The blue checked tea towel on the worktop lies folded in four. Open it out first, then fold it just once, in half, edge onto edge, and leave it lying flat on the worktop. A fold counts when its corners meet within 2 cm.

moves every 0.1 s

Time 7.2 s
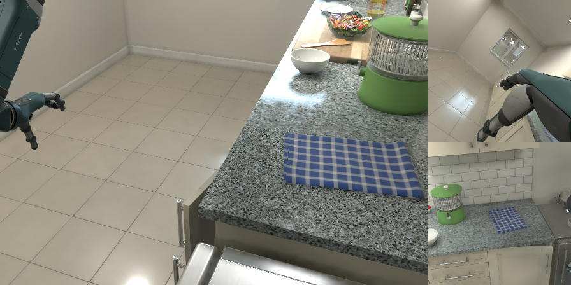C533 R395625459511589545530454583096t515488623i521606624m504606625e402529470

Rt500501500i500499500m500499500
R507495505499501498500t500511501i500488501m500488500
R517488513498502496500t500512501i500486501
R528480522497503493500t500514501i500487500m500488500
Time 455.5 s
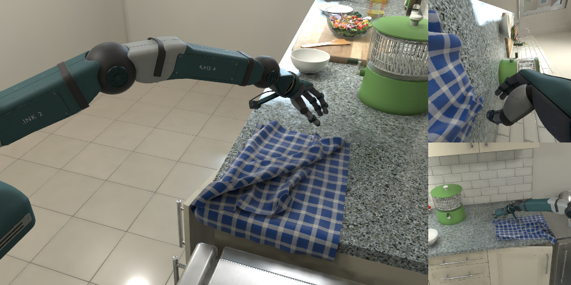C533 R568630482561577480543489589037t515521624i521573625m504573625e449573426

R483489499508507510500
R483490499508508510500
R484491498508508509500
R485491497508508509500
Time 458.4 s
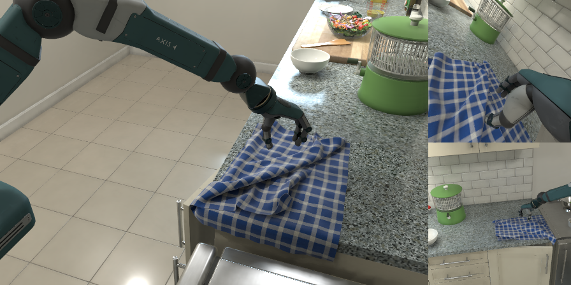C533 R539628446506600507597492523052t515513624i521580625m504580625e433541408

R493508464505513504500
R493508464505513504500
R495508465505512503500
R496507470504511503500
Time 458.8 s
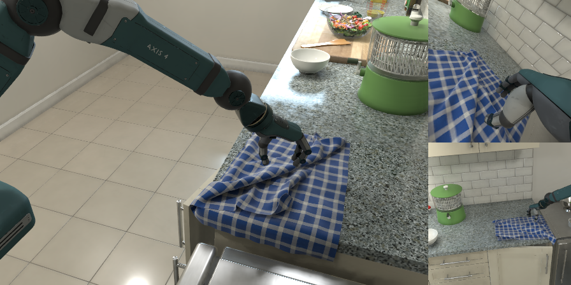C533 R536632432503599514600496505052t515513624i521580625m504580625e431538403

R497505476504509502500
R498503486502505501500
hold
hold
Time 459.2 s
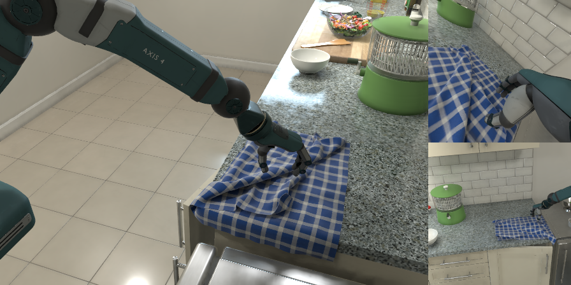C533 R536633427503599516600497498052t515513624i521580625m504580625e431537401

hold
hold
R497502490500502500500
R495504481500504500500
R493504475500504500500
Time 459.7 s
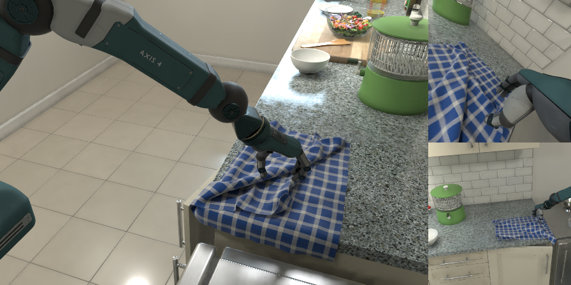C533 R534634422503599517600497495052t515513624i521580625m504580625e430536399

R493503475500504500500
R494503477500504500500
R495503478500504501500
R497502486
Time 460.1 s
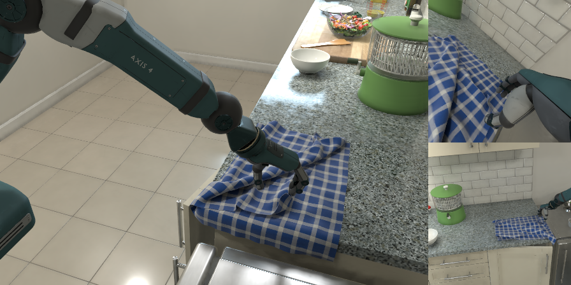C533 R532635414504599516599498490052t515513624i521580625m504580625e429535396

R499501494500501500500
hold
R500499499
Rt500501500
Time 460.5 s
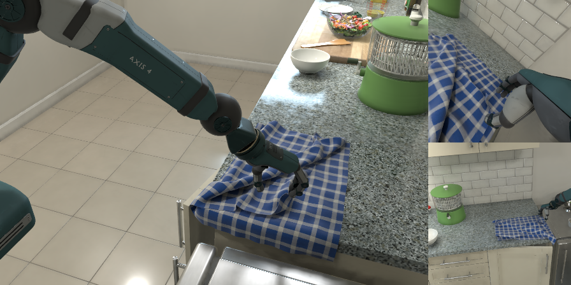C533 R532635413504599516599498489052t515513624i521580625m504580625e429535396

R501501500502502500500t500506500i500496500m500498499
R502502502504505500500t500503501i500497501m500498500
R503502502506507500500t500507500i500495500m500497500
R504501502506507500500t500499500i499500500m500499500
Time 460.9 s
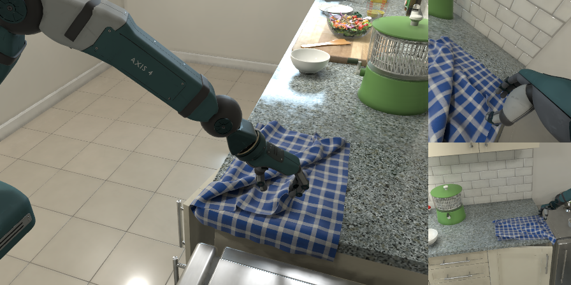C533 R533636414505597522598499482043t515518624i521576625m504578625e429535396

R504502502506507500500i500501500
R503502503506507499500
R503502503506507499500
R503501502506506500500
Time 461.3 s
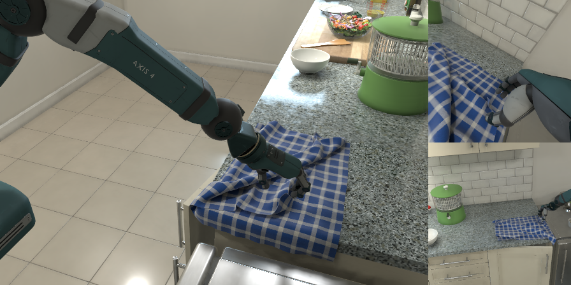C533 R534636415509595530596500473047t515516624i521578626m504578625e430536396

R503502501506506500500
R503502501506506500500
R503506501505506500500
R504510501504505499500
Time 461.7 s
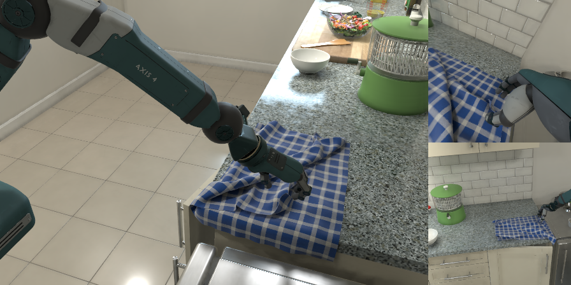C533 R536638416511593536593502465047t515516624i521578626m504578625e431537396

R502514501
R501516500501501500500
R500515500
R500515500
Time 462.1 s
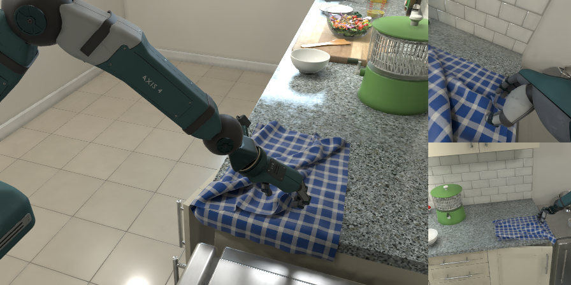C533 R536644416512592537593503463047t515516624i521578626m504578625e434539396

R500509500
hold
R499500500
hold
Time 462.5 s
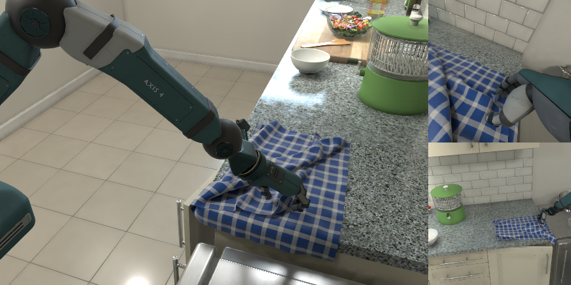C533 R536646416512592537593503463047t515516624i521578626m504578625e435540397

R500500500t500505500i500495500m500496500
R502500500
R503500500t500505500i500495500m500496500
R503500500t500504500i500494500m500496500
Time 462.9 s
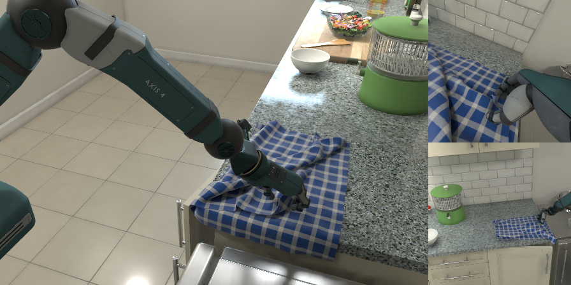C533 R537646416512592537593503463037t515521624i521572626m504573625e436541397

R502499500t500504500i500494500m500496500
Rt500504500i500494500m500496500
Rt500504500i500494500m500496500
Rt500504500i500494500m500496500
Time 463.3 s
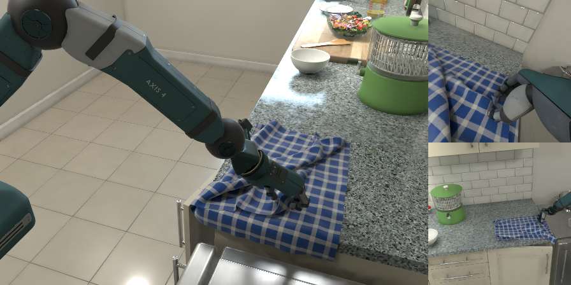C533 R537645416512592537593503463026t515525624i521565626m504568625e436541397

Rt500504500i500494500m500496500
Rt500504500i500494500m500496500
Rt500505500i500494500m500496500
Rt500505500i500494500m500496500
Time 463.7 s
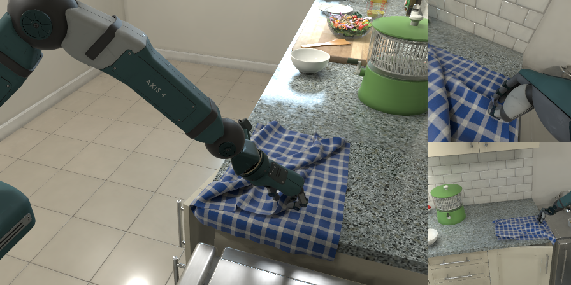C533 R537645416512592537593503463015t515530624i521557626m504563625e436541397

Rt500505500i500494499m500496500
Rt500505500i500493499m500496500
Rt500505500m500496500
Rt500505500i500496500m500496500
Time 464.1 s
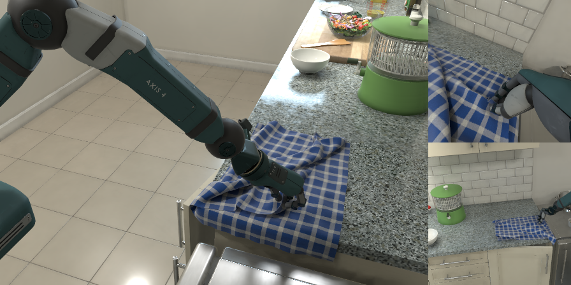C533 R537645416512592537593503463004t516536625i521551625m504558625e436541397

Rt500505500i500496499m500496500
Rt500505500m500495500
Rt500507499m500495500
Rt500502499m500495500
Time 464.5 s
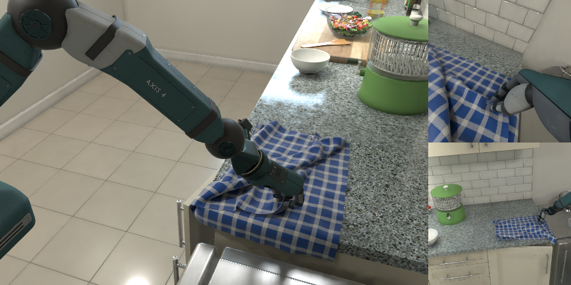C533 R537645416512592537593503463000t515538625i522551626m504553625e436541397

Ri499499500m500495500
Rm500495500
Rt501505499m500500499
Rt502517495i499491496m500497498
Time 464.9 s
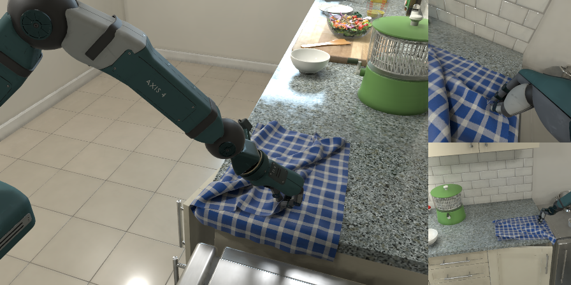C533 R537645416512592537593503463000t515538625i521551626m504550625e436541397

Rt504530487i498481491m500493495
Rt506541476i497473484m501487492
Rt506541476i497472484
hold
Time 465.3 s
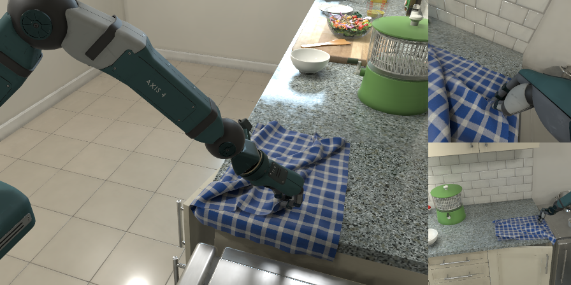C533 R537645416512592537593503463000t514543624i521550625m503549624e436541397

Rt507538477
hold
Rm502487493
R500498500
R502492497500501500500i497472484
R504486494501502500500t507538477
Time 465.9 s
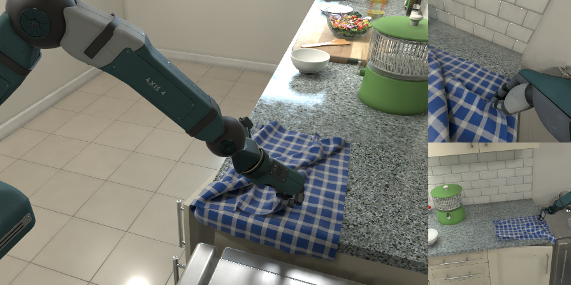C533 R538643415512592537593503462000t514544623i521550625m504550625e436540396

R505485491501503500500
R507487489501503500500m501486492
R508489486502505500500i496472484
R508491484502506500500
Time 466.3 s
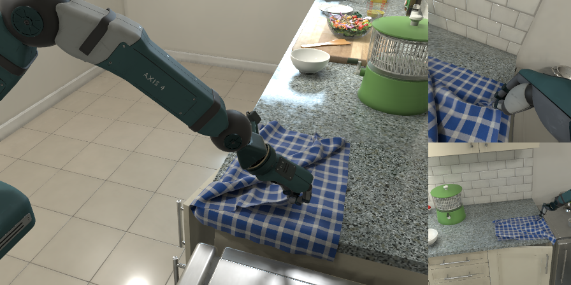C533 R541638411514591538590504457000t514544623i522549625m505550626e434539395

R507491483502506500500
R507492486502505500500
R504495491
hold
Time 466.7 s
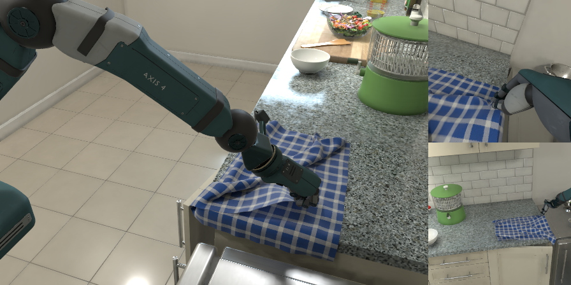C533 R543636406516590540588505452000t514544623i522549625m505550625e434539393

hold
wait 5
R503499494501502500500
R506498488502504499500
R508498485503506499500
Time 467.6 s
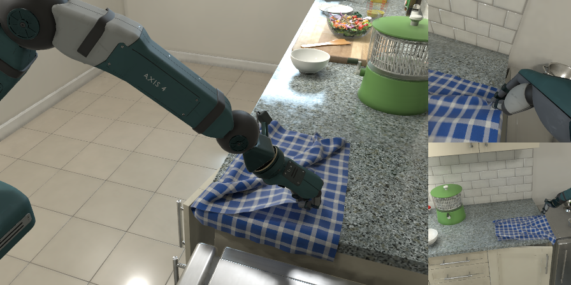C533 R544635404518590540587505450000t514544623i522549625m505550625e435539392

R507498485503506499500
R506498484503506499500
R506497483502505498500
R508498483502505498500t507538477
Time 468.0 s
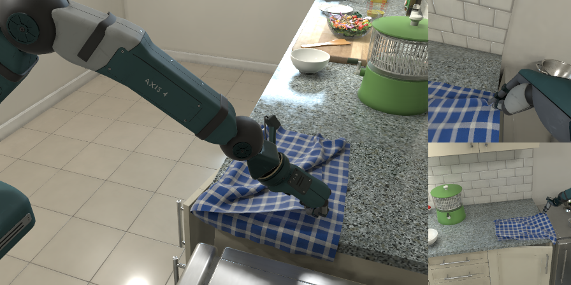C533 R547634398523588542582506444000t513544623i522548625m505550625e436540390

R508499484502506499500
R507499484503506499500m500485491
R505498485502505499500
R503497489501503499500
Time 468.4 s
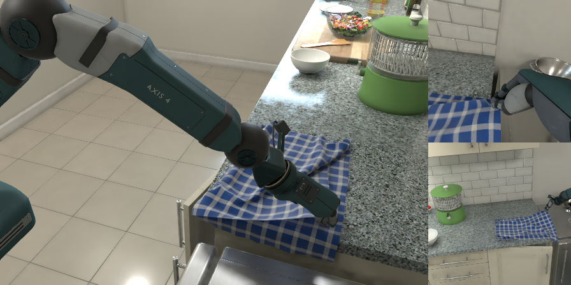C533 R550634392527586543578507438000t514544623i522548625m504550626e437541388

hold
hold
R499500500
hold
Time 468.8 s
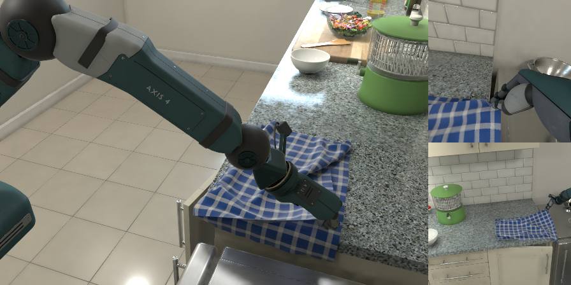C533 R550633391528586543577506437000t513544623i522548625m504550626e437541387

R500501499500501500500
R502505494501502500500
R504510489501503500500
R505512486501503500500
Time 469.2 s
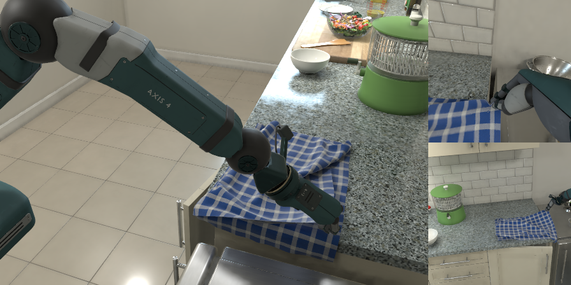C533 R551635389529585544576507435000t513544623i522548625m504550626e438543386

R504512487501503500500
R503511487501503500500
R503512488501503500500
R503513489
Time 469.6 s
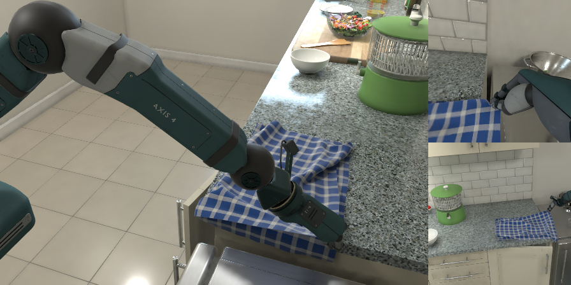C533 R553640384531585544573508432000t513544623i522548625m504550626e441546384

R503513491500502499500
R501509494
hold
R499500499500501500500
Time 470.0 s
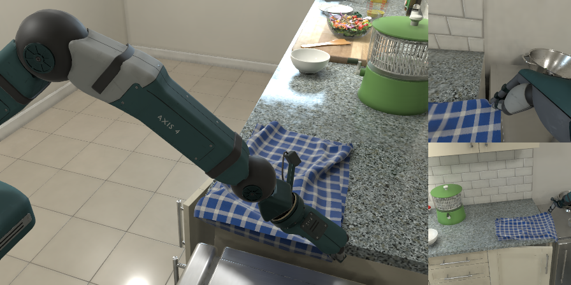C533 R554644381532584543572508431000t513544623i522548625m504550626e443548384

hold
R500500499
hold
hold
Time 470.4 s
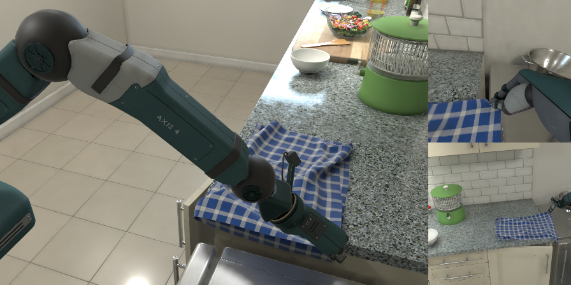C533 R554644381532584543572508431000t513544623i522548625m504550626e443548383

hold
R500500499
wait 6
R500504500
R500508501500500500500
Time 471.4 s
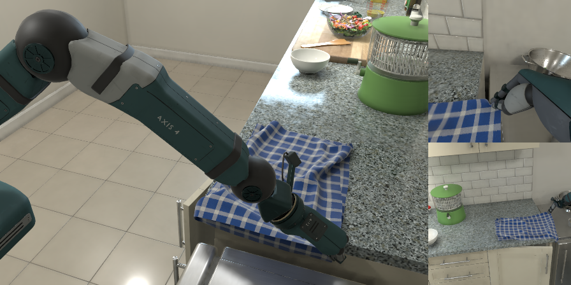C533 R554644381532584543572508431000t513544623i522548625m504550626e443548383

R500511502
R500511501
R500507500
hold
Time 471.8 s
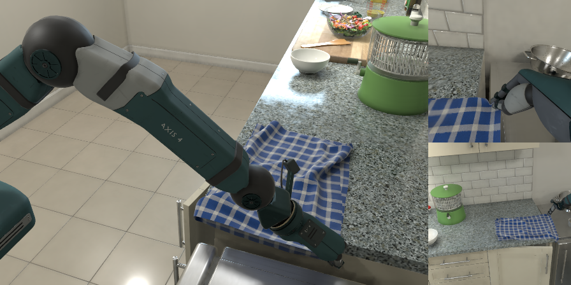C533 R554648382532584543572508431000t513544623i522548625m504550626e444550383

R500500500
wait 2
Rt507538478
Rt506530484i497481490m501490494
Rt503506496i500502499m501505498
Rt502484501i500519501m501517500
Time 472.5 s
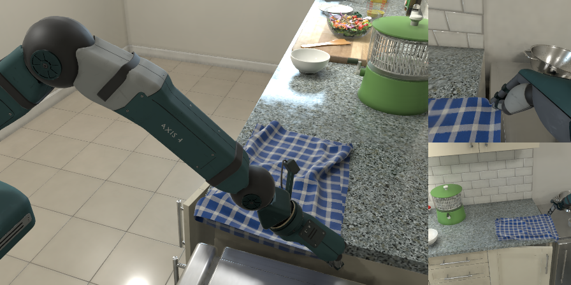C533 R554648382532584543572508431000t513544623i522549625m502552625e444550383

Rt502476501i500523500m500520500
Rt503474501i499523499m501518500
Rt501487501i499511500m501509500
Rt500497500i500503500m501503500
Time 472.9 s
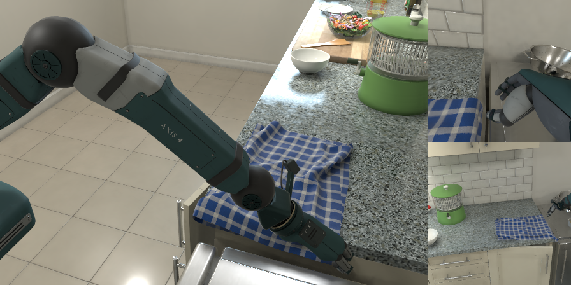C533 R554648382532584543572508431039t515520624i521574625m504573625e444550383

hold
Rm500499500
hold
hold
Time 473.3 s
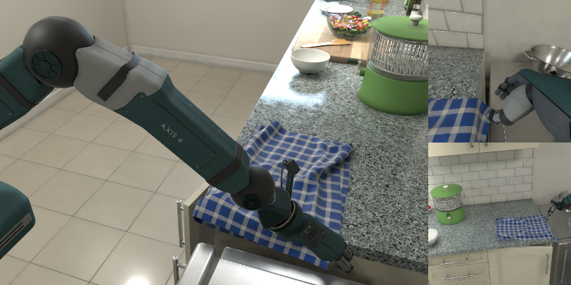C533 R554648382532584543572508431037t515521624i521573625m504573625e444550383

hold
hold
hold
R503497494500501500500
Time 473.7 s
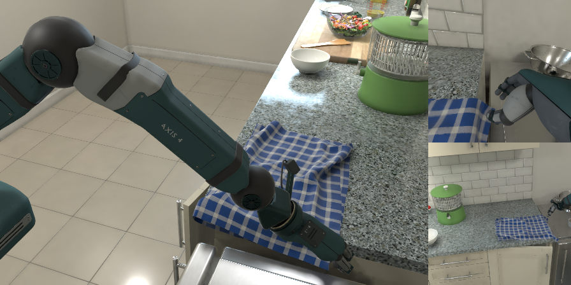C533 R554648382532584543572508431037t515521624i522573625m504573625e444550383

R505493488
R506488484499502500500
R506482486499501500500
R503476492497498501500
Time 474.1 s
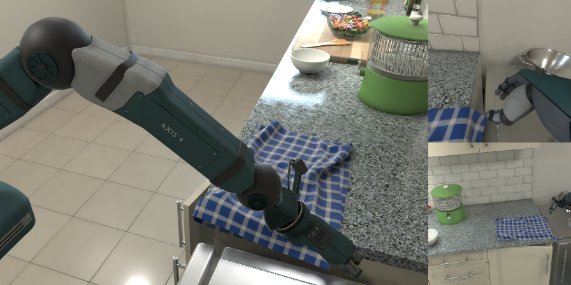C533 R556644376533585542571507430037t515521624i522573625m504573625e444550382

R500471500496496501500
R495469510495493501500
R491470520493490501500
R486476531492487501500
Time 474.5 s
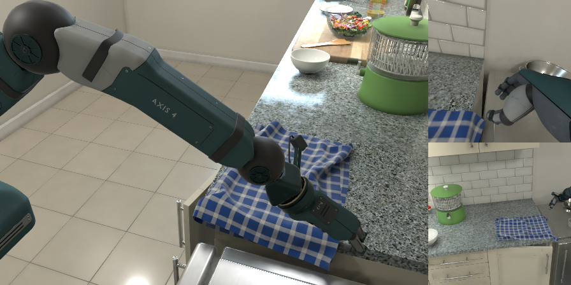C533 R554632379528588539577503436037t515521624i522573625m504573625e439544383

R482482539492485501500
R480485542492485502500
R480485542492484502500
R480486541492484501500
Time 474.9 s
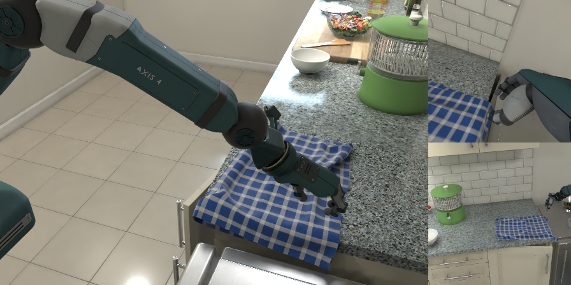C533 R546625394519593533589498454037t515521624i522573625m504573625e432537389

R479486541492484501500
R480486541492485501500
R481486541492484500500
R481485542492484500500
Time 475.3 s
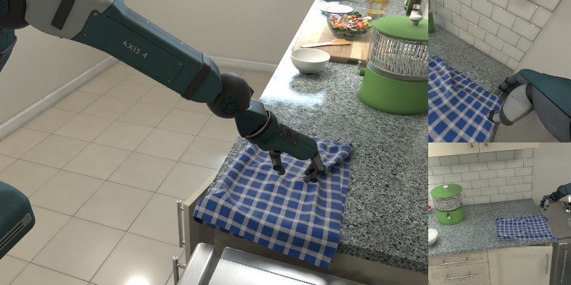C533 R538620410512596525597494475037t515521624i522573625m504573625e425532394

R481485542493484500500
R481486542493484500500
R480489543493484500500
R480491544493484500500
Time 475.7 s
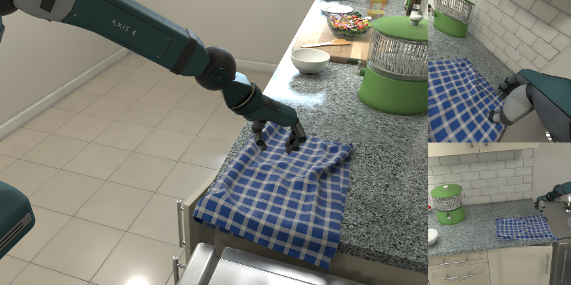C533 R530615426508598517600492498037t515521624i522573625m504573625e419528398

R480492546494484499500
R481495549494484499500
R482497551495484499500
R483501552496485499500
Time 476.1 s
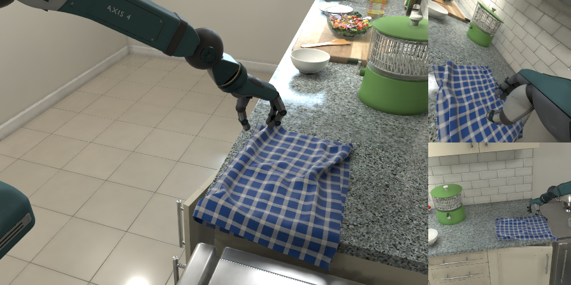C533 R522612444506599510597492522037t515521624i522573625m504573625e415527403

R482504552496485499500
R481505552496485498500
R481503550497486498500
R484502544497488498500
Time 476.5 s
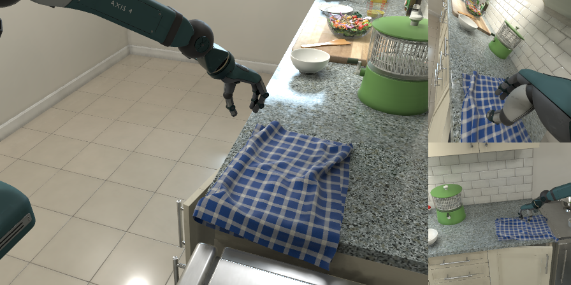C533 R515614464507600506590491542037t515521624i522573625m504573625e415529409

R487502536498490499500
R492502522
R496501509500498500500
hold
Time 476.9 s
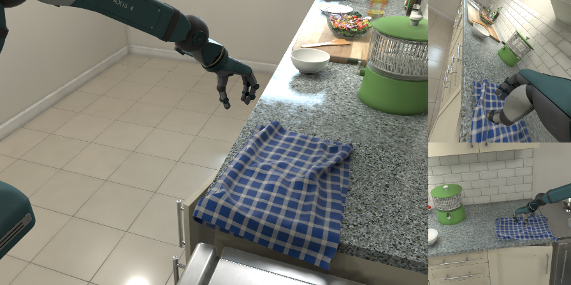C533 R512614473507600504586492550037t515521624i522573625m504573625e415530412

hold
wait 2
R500500501
hold
hold
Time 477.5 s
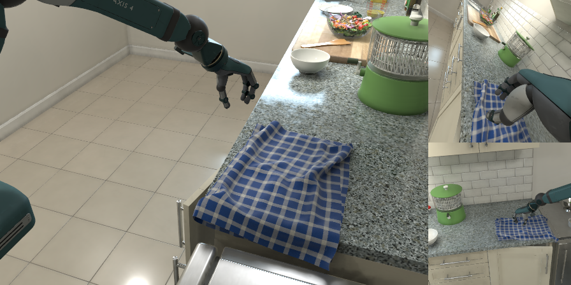C533 R512614474507600504586491550037t515521624i522573625m504573625e415530412

hold
R512508500500501501500t500503500i500497500m500497500
R525516501499502501500t500507499i499496500m500498500
R538524502499503502500t500502500i500498500m500498500
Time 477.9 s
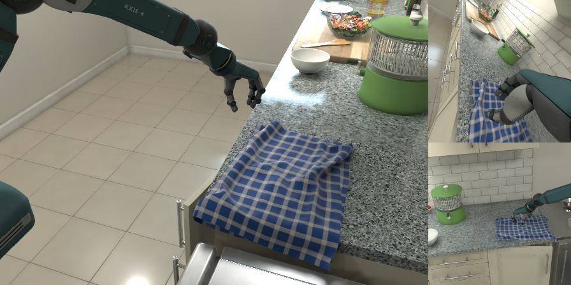C533 R518618474506600503587493549030t515525624i521570625m504570625e420533414

R543526502499503502500t501508498i500495499m500497499
R545527500499504502500t500498500i500501500m500501500
R545527498499504502500t500506499i500496499m500498500
R545528497499503502500t499496501i500502501m500501501
